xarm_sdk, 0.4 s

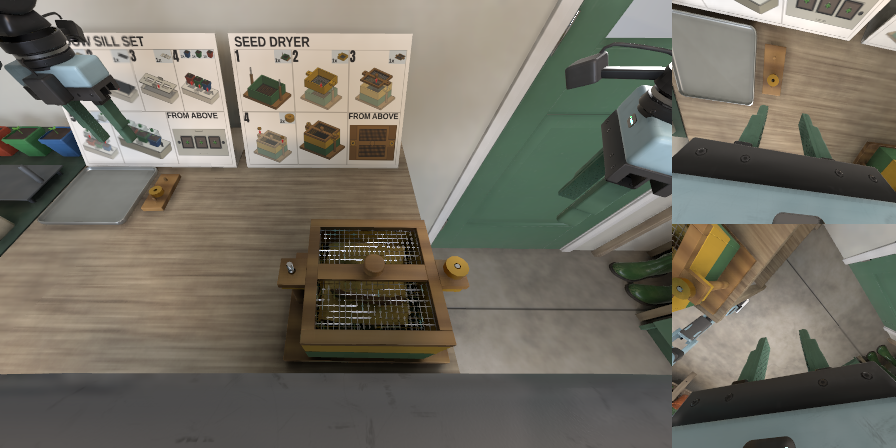R 411 -310 213, 0 0 -100, 86 -52 0, 42. L 599 413 188, 0 -1 -100, -7 -100 1, 44. Base. Head 0 54. Camera 204 0 448, 59 0 -81, 0 -100 0
right.set_servo_cartesian([410.9, -309.7, 212.7, -179.9, -0.2, 59.0])
right.set_gripper_position(328)
left.set_servo_cartesian([599.3, 413.1, 188.1, 179.2, 0.1, -3.8])
left.set_gripper_position(340)
base.move(0.0, 0.0, 0.0)
head.move(0.0, 54.0)

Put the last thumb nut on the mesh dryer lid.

right.set_servo_cartesian([411.0, -309.8, 212.5, -179.9, -0.1, 59.0])
left.set_servo_cartesian([611.4, 438.8, 131.9, 179.8, 0.1, -1.0])
